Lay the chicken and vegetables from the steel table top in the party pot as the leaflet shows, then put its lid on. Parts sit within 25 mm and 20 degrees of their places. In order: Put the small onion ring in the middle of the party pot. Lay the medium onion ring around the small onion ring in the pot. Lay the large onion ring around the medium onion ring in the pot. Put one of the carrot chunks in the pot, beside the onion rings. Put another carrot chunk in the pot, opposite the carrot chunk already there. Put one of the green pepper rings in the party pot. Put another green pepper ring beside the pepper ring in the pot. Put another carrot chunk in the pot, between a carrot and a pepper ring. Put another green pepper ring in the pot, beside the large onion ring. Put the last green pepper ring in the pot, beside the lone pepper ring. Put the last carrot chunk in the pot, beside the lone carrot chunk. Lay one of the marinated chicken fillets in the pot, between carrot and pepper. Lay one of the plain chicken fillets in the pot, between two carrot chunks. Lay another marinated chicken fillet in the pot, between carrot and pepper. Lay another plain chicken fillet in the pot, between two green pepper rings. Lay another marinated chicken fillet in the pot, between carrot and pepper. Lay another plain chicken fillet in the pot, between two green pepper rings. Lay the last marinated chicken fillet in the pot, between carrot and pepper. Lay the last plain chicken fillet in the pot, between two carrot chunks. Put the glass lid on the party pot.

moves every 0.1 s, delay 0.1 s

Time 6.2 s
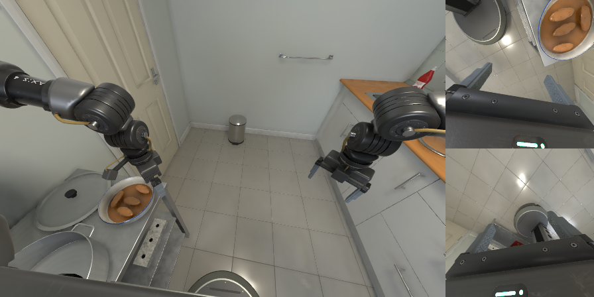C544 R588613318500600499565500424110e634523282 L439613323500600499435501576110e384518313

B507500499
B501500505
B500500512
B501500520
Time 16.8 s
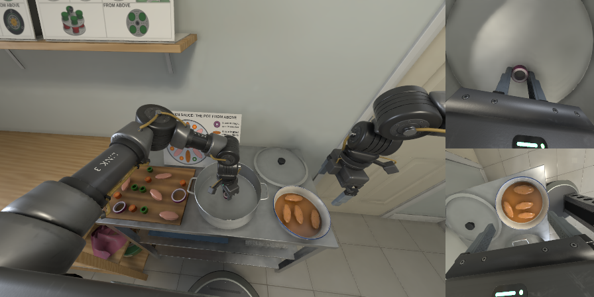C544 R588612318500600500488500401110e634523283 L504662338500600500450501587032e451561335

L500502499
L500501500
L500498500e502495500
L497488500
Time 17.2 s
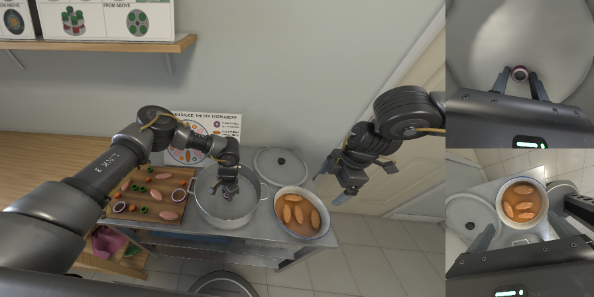C544 R588612318500600500488500401110e634523283 L504663338500600500450501587041e452562335

L493476499
L481465496
L469459493500500500524
L462459493
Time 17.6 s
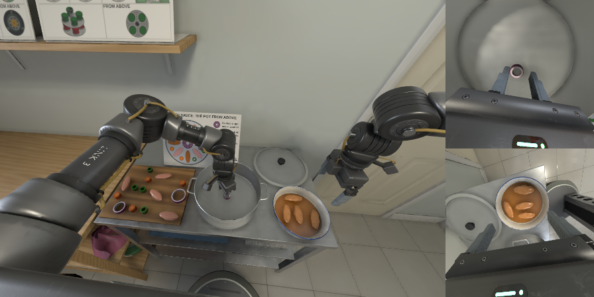C544 R588612318500600500488500401110e634523283 L498652337500600500450500587041e446555336

L458463494e458468499
L454470495e456471496
L452478494
L448485493
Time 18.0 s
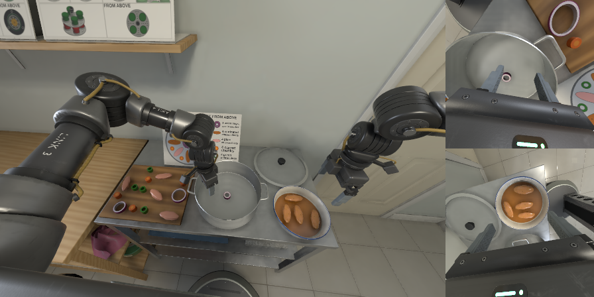C544 R588612318500600500488500401110e634523284 L480637335501600500450500587065e428541336

L445492492
L443497493
L444500495
L446503495e449500479
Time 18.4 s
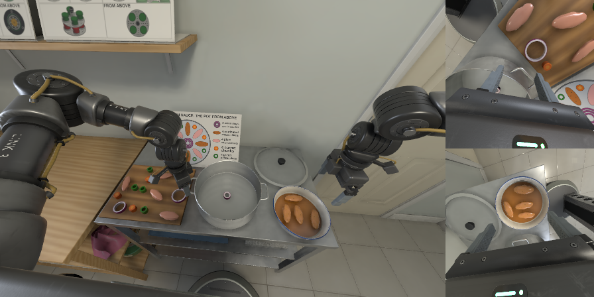C544 R588612318500600500488500401110e634523283 L457634332501600500450500587065e405538331

L448506494e453501477
L448508493
L447510493
L446513494
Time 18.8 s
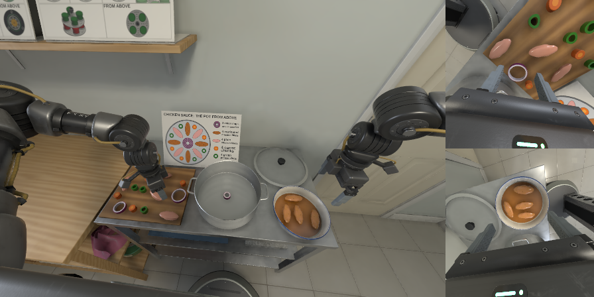C544 R588612318500600500488500401110e634523283 L434637330501600500450500587065e383540321

L445515495
L445515494e460510462
L445514492e465509461
L446514493e468514460
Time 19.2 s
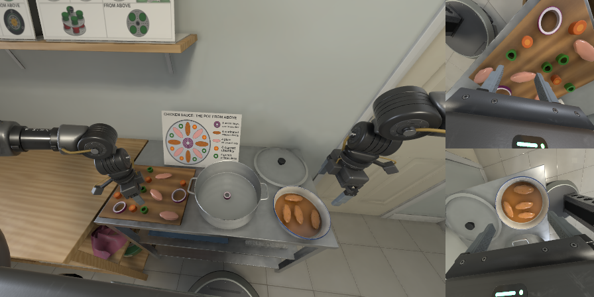C544 R588612318500600500488500401110e634523283 L410643327501600500450501587065e364545306

L448514493e470517459
L456513493
L465513493500499501500
L477512496
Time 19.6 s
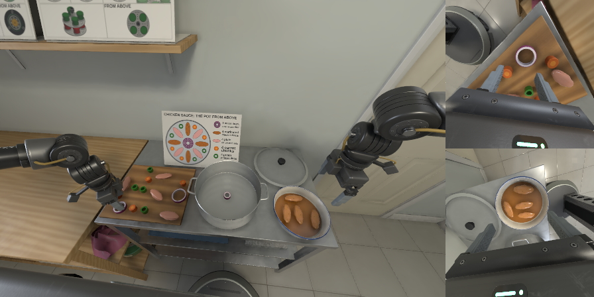C544 R588612318500600500488500401110e634523284 L390649324501600500450501587065e352551289

L487511498
L494507500
hold
hold
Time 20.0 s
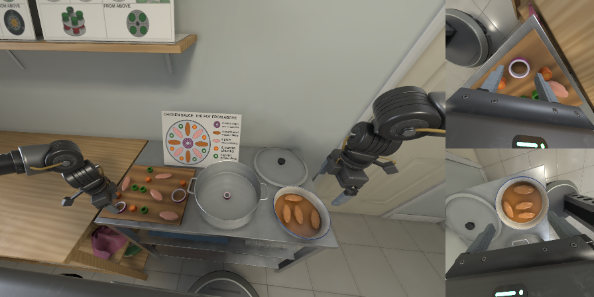C544 R588612318500600500488500401110e634523283 L384653323500600500449500586065e349553285

hold
L501506500
L501511501
L500515500
L501514500
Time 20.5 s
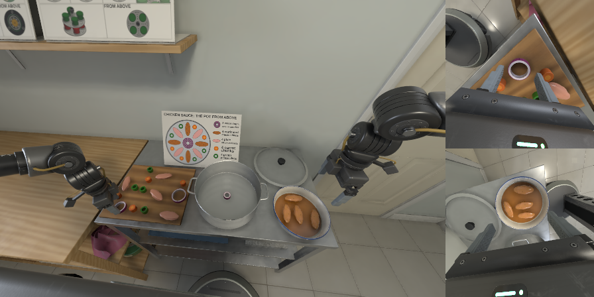C544 R588612318500600500488500401110e634523284 L384656324500600500449500586065e350554286

L501511500
L501507500500500500480
L500503500
L500501500
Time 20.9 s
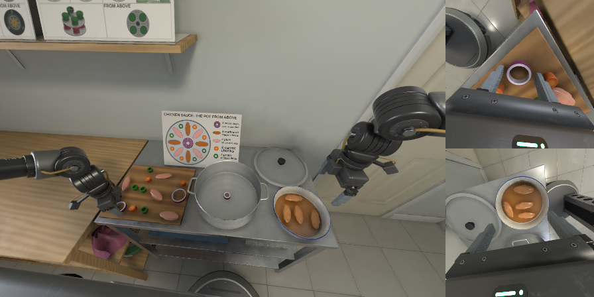C544 R588612318500600500488500401110e634523283 L385661324500600499449500586065e351556288

hold
hold
hold
L500498500500500500494
L503490500
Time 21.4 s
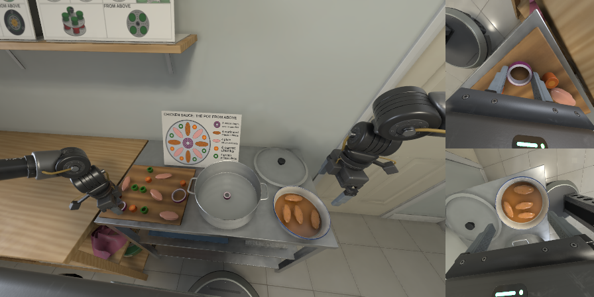C544 R588612318500600500488500401110e634523284 L385661324500600499449500586049e351556288

L508480501
L522473503
L536471505
L546474506
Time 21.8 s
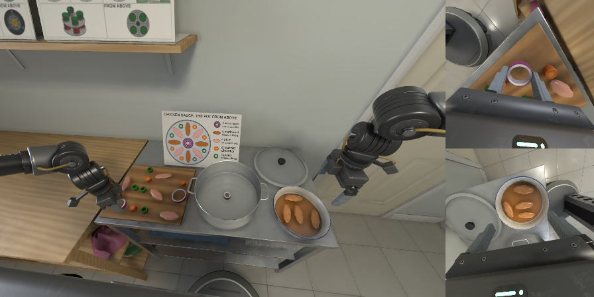C544 R588612318500600500488500401110e634523284 L389654324500600500449500586049e351553289

L550479508
L552483507
L554484506e534489540
L554485506e537487539
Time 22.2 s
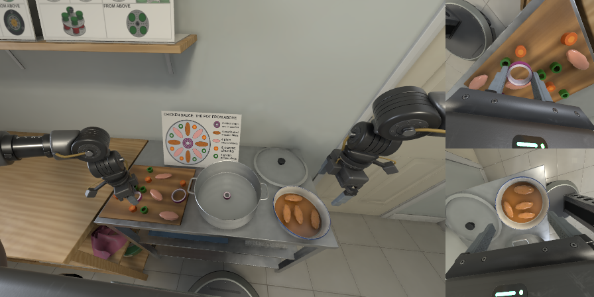C544 R588612318500600500488500401110e634523283 L410644327500600500449500586049e361549303

L553486506e541488537
L554487505500501499500e542490533
L556487505e548489532
L555489506
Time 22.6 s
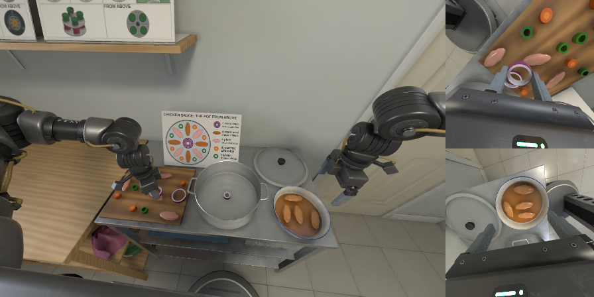C544 R588612318500600500488500401110e634523284 L433638329500600500450500586049e379544319

L555491508
L557495507
L557497506e558491519
L556501506e559488515
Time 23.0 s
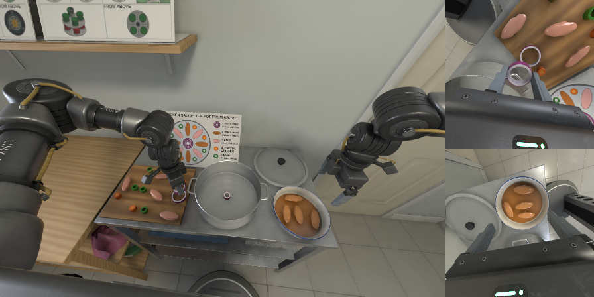C544 R588612318500600500488500401110e634524284 L457634332500600499450501586049e401542330

L553504507e555496511
L551510508e550509509
L547517508e548515506
L542523506
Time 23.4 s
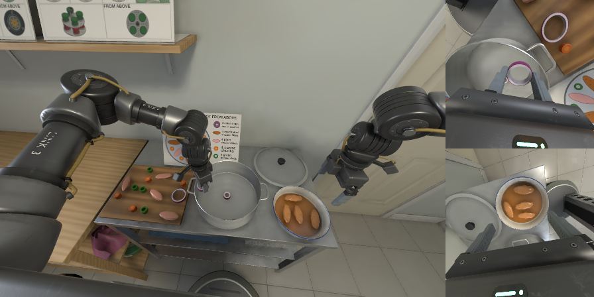C544 R588612318500600500488500401110e634523284 L480636335500600499450501586049e425541336

L537527503
L531528502
L526527503
L519523503
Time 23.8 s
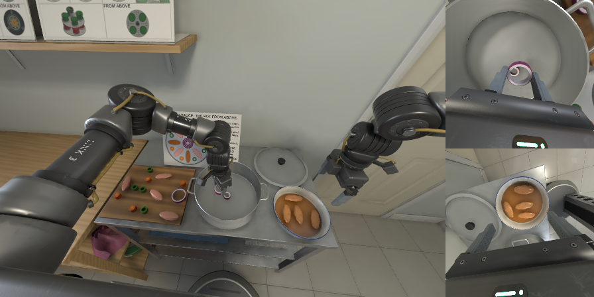C544 R588612318500600500488500401110e634523283 L497647337500600499450501586049e443550336

L513521502
L508517501
L504513501
L502507501
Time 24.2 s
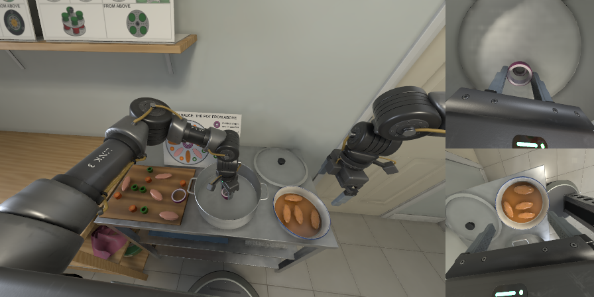C544 R588612318500600500488500401110e634523283 L503656338500600499450501587049e450557335

hold
hold
hold
L499501500
L499503500
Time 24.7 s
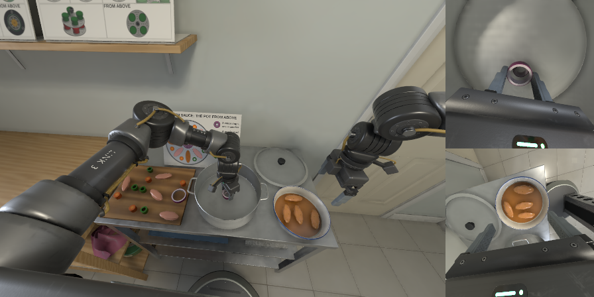C544 R588612318500600500488500401110e634523284 L504658338501600500450501587049e451559335

L499506501
L500508501
L500509500
L499508499
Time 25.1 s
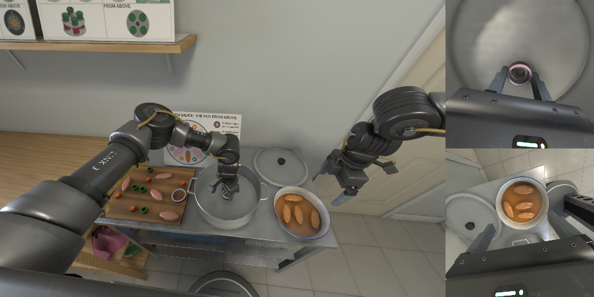C544 R588612318500600500488500401110e634523284 L504661338500600499450501587049e451560335

L499506499
L500504499
hold
hold
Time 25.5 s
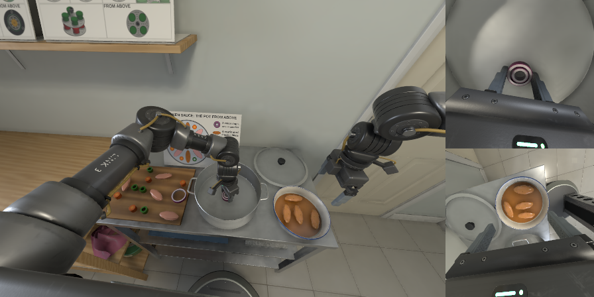C544 R588612318500600500488500401110e634523284 L504663338500600500450501587049e451562335

L500500500500500500514
L500500500500500500509
hold
L500498501
L498489500
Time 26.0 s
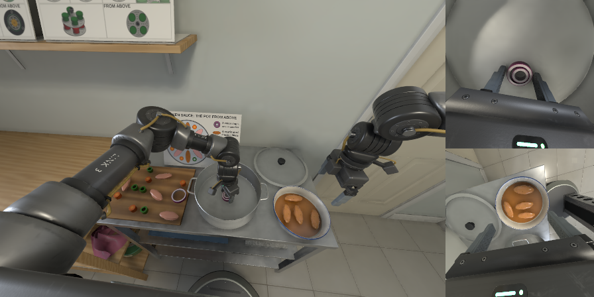C544 R588612318500600500488500401110e634523284 L504663338500600500450500587058e451562335

L495479500
L487469499
L478461499500500500524
L468462499
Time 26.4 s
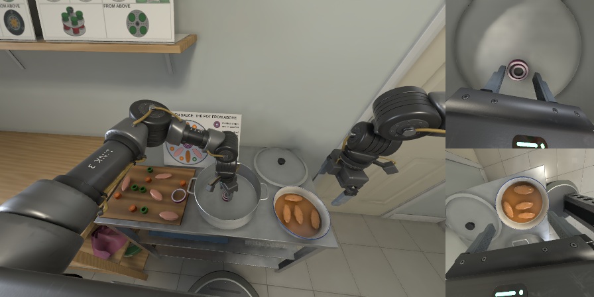C544 R588612318500600500488500401110e634523283 L501655338500600500450500587058e447557336

L460466500
L456472500
L454477499e454480496
L452483499e454482493
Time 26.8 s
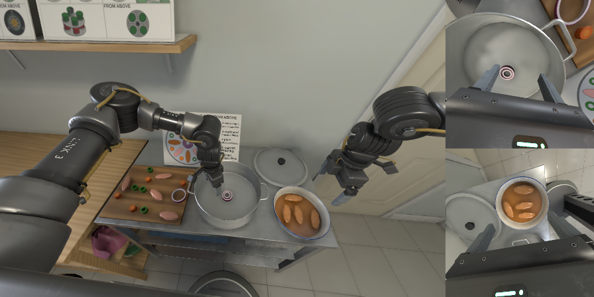C544 R588612318500600500488500401110e634523284 L485640338501600500450500587082e430546336

L450490499
L447499499
L448508499
L454518499
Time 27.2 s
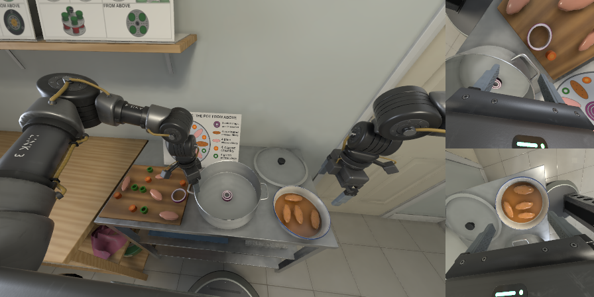C544 R588612318500600500488500401110e634523284 L464635338501600500450500587082e409541333

L464526499
L478530500e484518495
L490531501e495519499
L496524502e502515501
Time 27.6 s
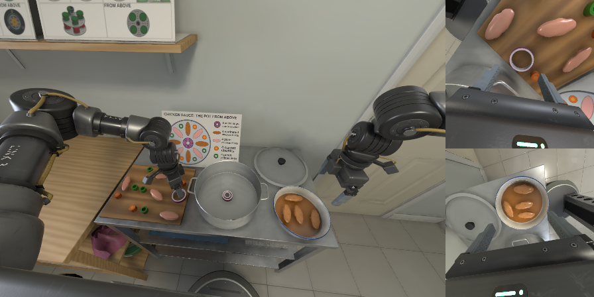C544 R588612318500600500488500401110e634523283 L449645337501600499450501587082e396548329

L498516501
L500507500
L500503499500499500500
hold
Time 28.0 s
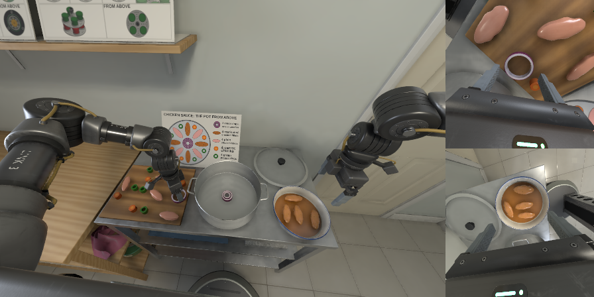C544 R588612318500600500488500401110e634523283 L447654338500600499450501587082e396553329

hold
L500504499
L500509499
L499513498
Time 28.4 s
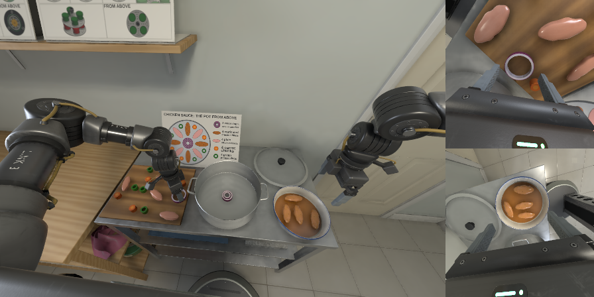C544 R588612318500600500488500401110e634523284 L447654338500600499449501586082e396553329

L499515498
L500512499
L500509500500500500480
L499505501
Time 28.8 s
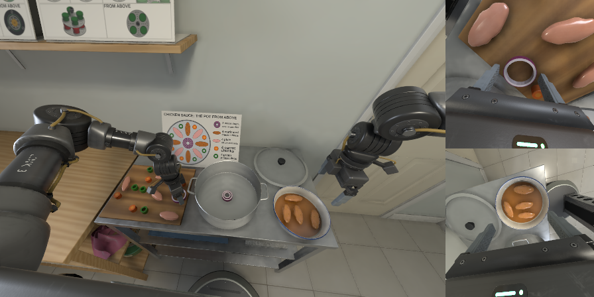C544 R588612318500600500488500401110e634523283 L447660337500600499449501586082e397558329

hold
hold
hold
hold
L500499500500500500494
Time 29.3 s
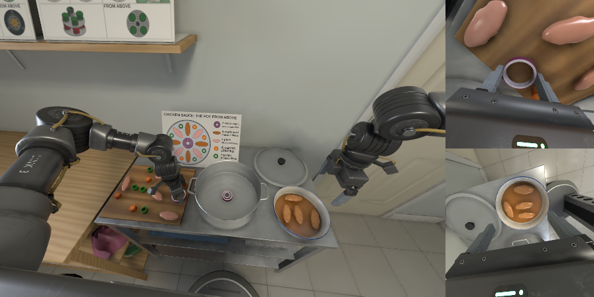C544 R588612318500600500488500401110e634523284 L447661337500600499449501586066e397559329

L501489500
L502476501
L502462502
L503453501e497466498
